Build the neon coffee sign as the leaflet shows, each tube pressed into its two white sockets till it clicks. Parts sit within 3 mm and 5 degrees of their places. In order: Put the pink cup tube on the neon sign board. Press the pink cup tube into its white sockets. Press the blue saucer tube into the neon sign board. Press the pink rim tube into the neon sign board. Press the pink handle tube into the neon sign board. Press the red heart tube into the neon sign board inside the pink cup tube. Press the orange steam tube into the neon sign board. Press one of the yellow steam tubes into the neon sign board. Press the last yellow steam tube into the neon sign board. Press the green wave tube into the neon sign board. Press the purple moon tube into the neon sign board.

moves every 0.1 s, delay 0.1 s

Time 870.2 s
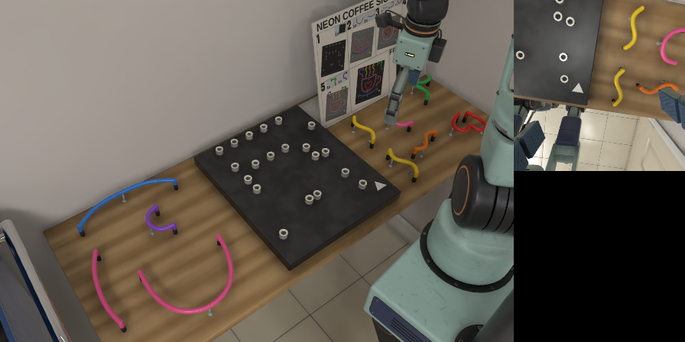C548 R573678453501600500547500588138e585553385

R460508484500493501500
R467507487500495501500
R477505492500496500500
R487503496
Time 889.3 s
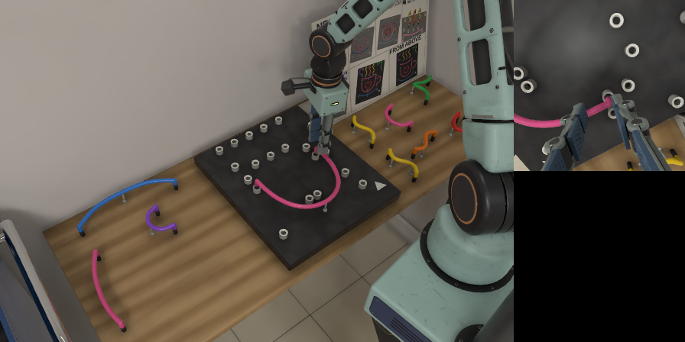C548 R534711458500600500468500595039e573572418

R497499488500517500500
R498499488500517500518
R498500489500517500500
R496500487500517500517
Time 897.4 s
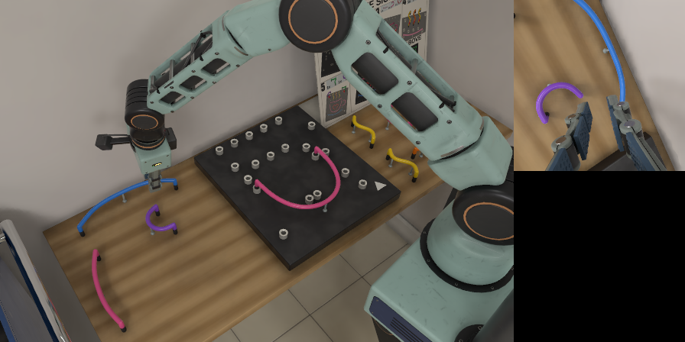C548 R439708426484595525457470585023e518588393

R464517506504489500500
R472518505
R481515504
R491508503
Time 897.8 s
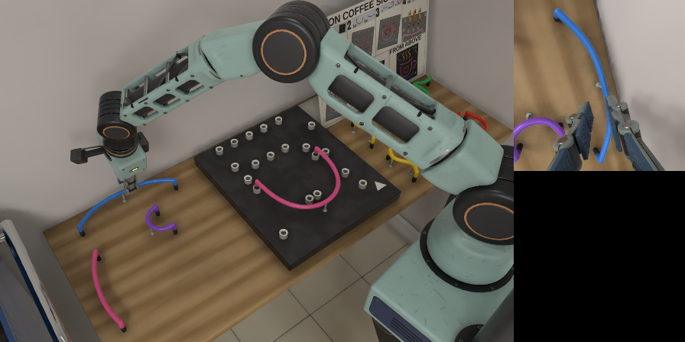C548 R424714428482595527444467576020e510601394

hold
R500500500
hold
R500501500
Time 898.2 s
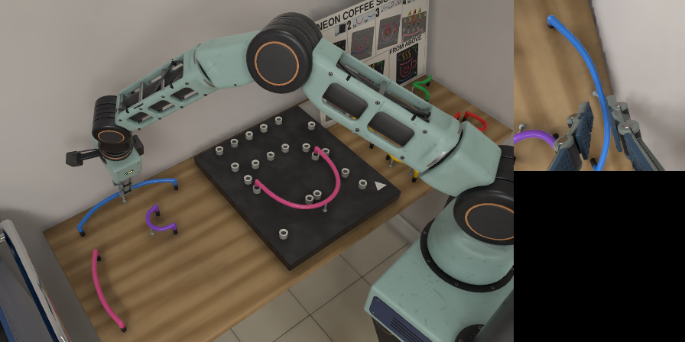C548 R421716429481594527444467576020e508605394

R498503502
R497507504
R496512505501501501500
R496514505
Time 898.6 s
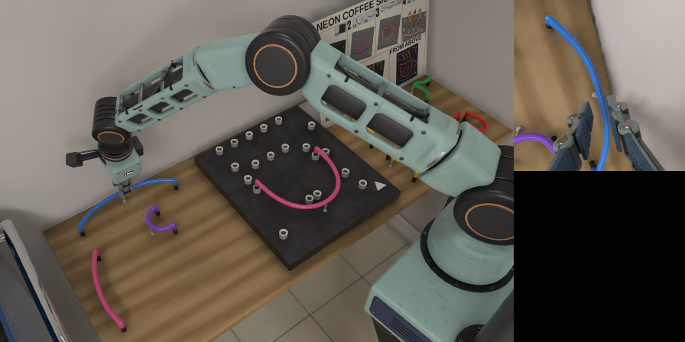C548 R421718430481594527444467576020e508606395

R496515504501501501500
R496515505
R498513503
R499509503
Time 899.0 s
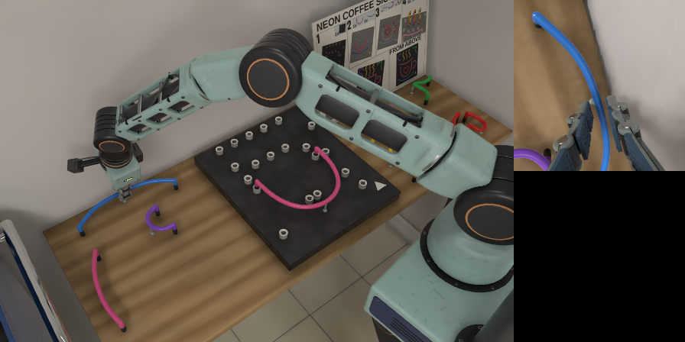C548 R419724432480594529446465577020e506612395

hold
hold
R500500500
hold
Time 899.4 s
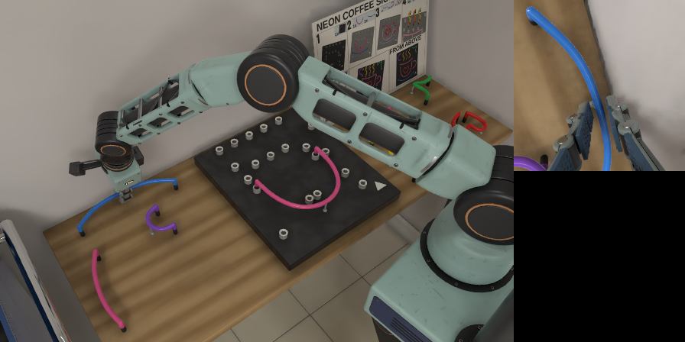C548 R419727432480594529446465576020e505614395

R500500500500500500487
hold
hold
hold
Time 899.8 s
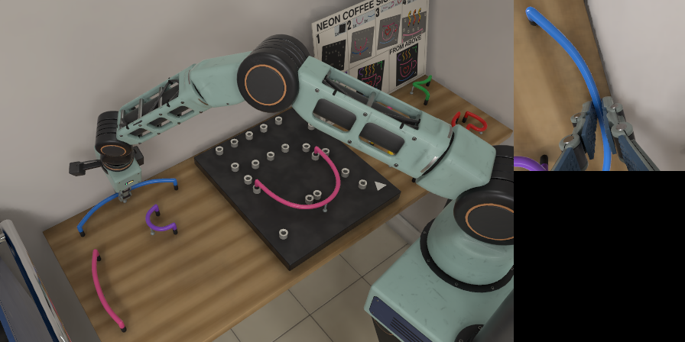C548 R419726432480594529446465576009e505614395

hold
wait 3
R501493499
R502484498
R504474496
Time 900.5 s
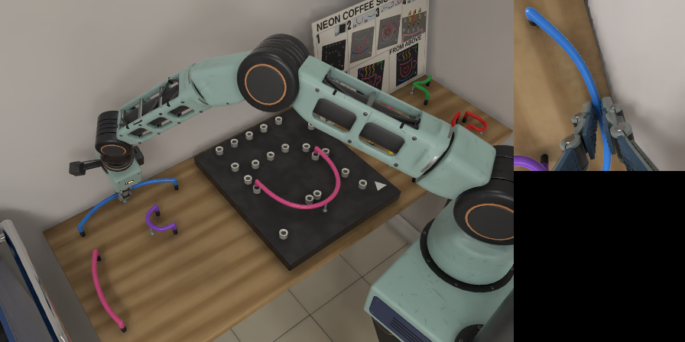C548 R419726432480594529446465576009e505613395

R507469494499502500500
R512468491499506500500
R517469489500509499500
R521474487500510499500
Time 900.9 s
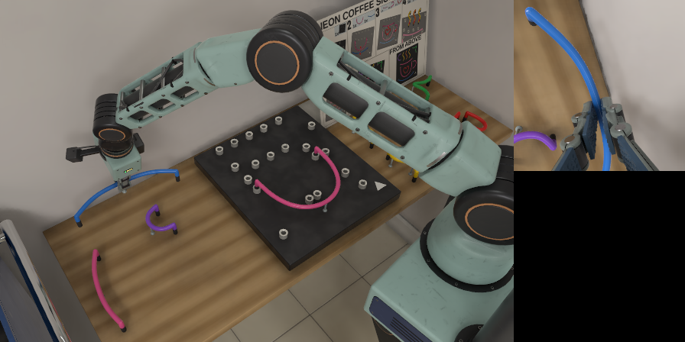C548 R422713430480594529449465579009e509602393

R526478487500510499500
R530482484500510500500
R531485483500509500500
R526490486500507499500
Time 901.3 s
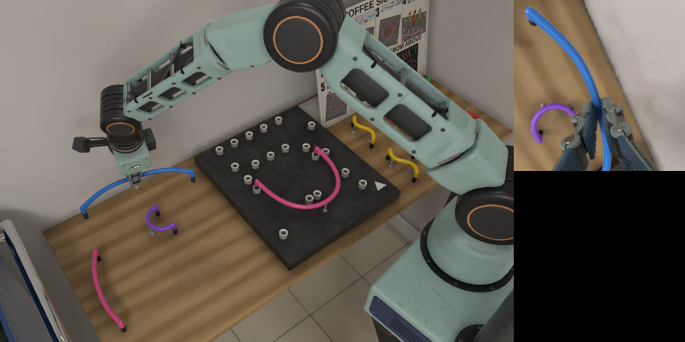C548 R433703424485594532462465585009e515588386

R520494492500505499500
R510499496
R503500499
hold
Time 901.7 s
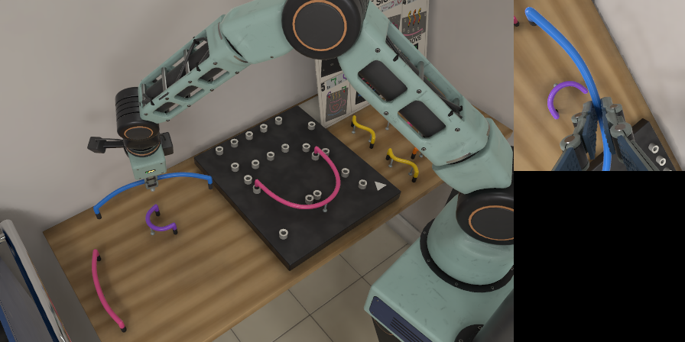C548 R442700419487593533468464588009e519581382

hold
R504500498500504499500
R508500496500508499500
R514500495500512500500e501497496
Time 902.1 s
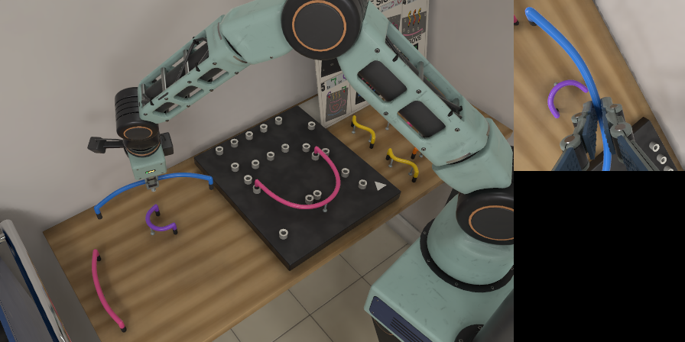C548 R442700419489594533470465589009e519581382

R519501495500515500500
R521501495500517500500
R520501495500518500500
R520501495500517500500
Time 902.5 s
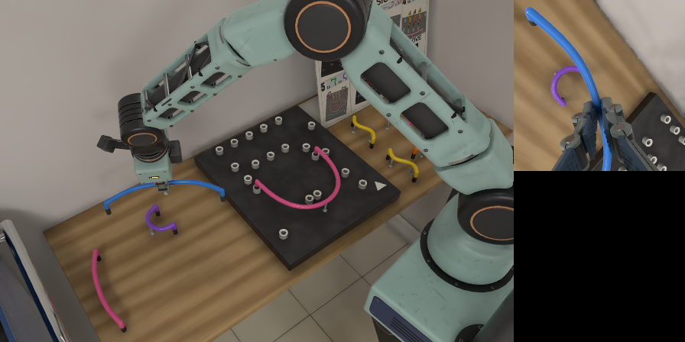C548 R450701417496594535489465593009e519579379

R520502495500517499500
R520501495500518499500
R520501495500517500500
R521500496500517500500
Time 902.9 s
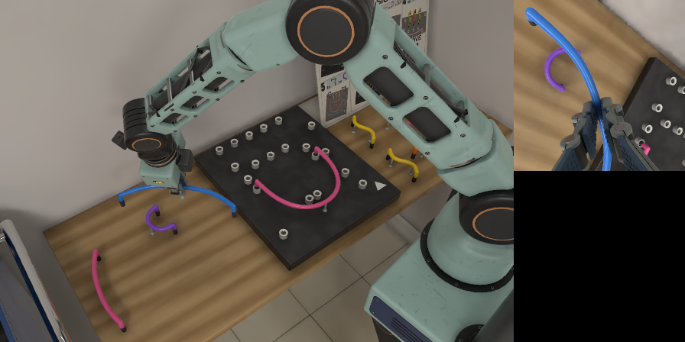C548 R459701415505594535514465593009e520578376

R521500496500517500500
R520500496500517500500
R520500497500517499500
R521500498499517499500
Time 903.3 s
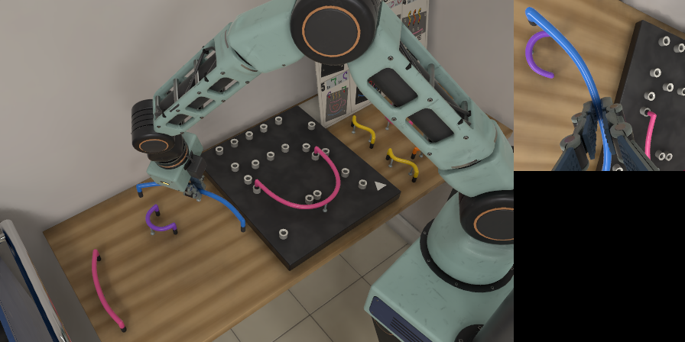C548 R468701413513594533537465586009e521576374

R521500498499517500500
R522500498500518500500
R522501498500518499500
R521501498500517499500
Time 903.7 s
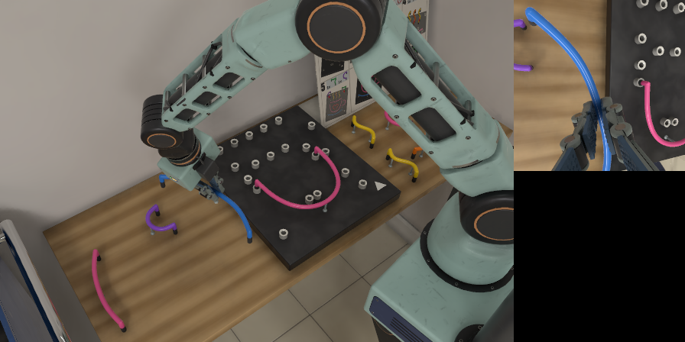C548 R477701412522594527559465573009e522575373

R522501499500517500500
R521501500500517500500
R520501501500517500500
R521501502500517499500
